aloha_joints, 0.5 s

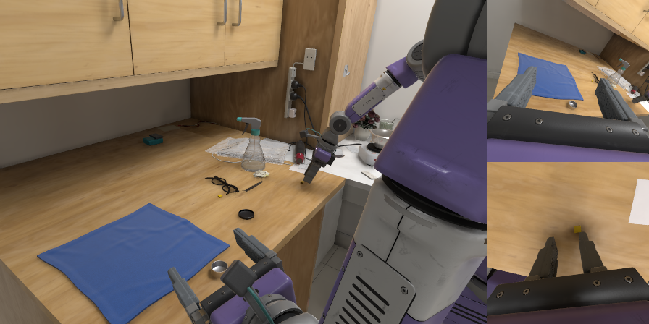R joints 38 53 20 94 123 -21 -2, 533 -306 789, 32 13 -94, 38 -93 0, 36. L joints 66 32 -4 122 88 81 22, 365 413 980, 93 -36 -7, -33 -91 26, 94. Torso joints 229. Camera 134 676 1279, 53 -75 -40, -81 -59 4
[1.149, 0.552, -0.071, 2.137, 1.537, 1.418, 0.390, 1.00, 0.660, 0.919, 0.353, 1.648, 2.141, -0.364, -0.035, 0.38, 0.229]

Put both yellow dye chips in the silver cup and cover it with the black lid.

[1.149, 0.552, -0.071, 2.137, 1.537, 1.418, 0.390, 1.00, 0.658, 0.951, 0.369, 1.590, 2.154, -0.394, -0.048, 0.38, 0.229]
